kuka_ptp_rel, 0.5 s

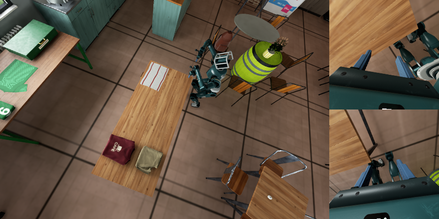R joints 113 43 -82 113 -65 104 -93, 365 -150 1050, 1 0 -100, -21 -98 0, 69. L joints 126 48 -102 108 118 -98 7, 399 201 1051, 0 0 -100, -79 -62 0, 70. Torso joints 306. Base. Camera 735 1504 2724, -5 -37 -93, -96 -25 15

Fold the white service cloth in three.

R: PTP_REL {A1 0.01, A2 -0.10, A3 -0.02, A4 -0.06, A5 0.00, A6 0.01, A7 0.04}
L: PTP_REL {A1 -0.02, A2 0.08, A3 -0.01, A4 0.00, A5 -0.02, A6 0.01, A7 -0.07}
SET_base({forward 3.6, left -55.1, turn_left 10.46})
